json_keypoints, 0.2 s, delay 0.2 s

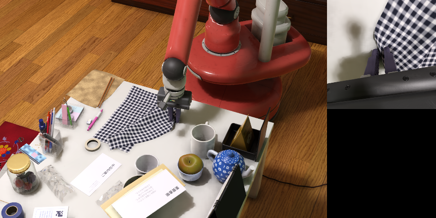R 420 361 14, 0 0 -100, 81 -58 0, 12. Camera 847 1452 1188, -24 -68 -69, -93 36 -2
{"arm": {"points": [419.5, 361.0, 133.6, 406.6, 370.5, 13.6, 432.9, 351.7, 13.6]}}

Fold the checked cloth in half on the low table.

{"arm": {"points": [424.4, 356.9, 131.6, 416.4, 362.5, 11.6, 432.7, 350.9, 11.6]}}
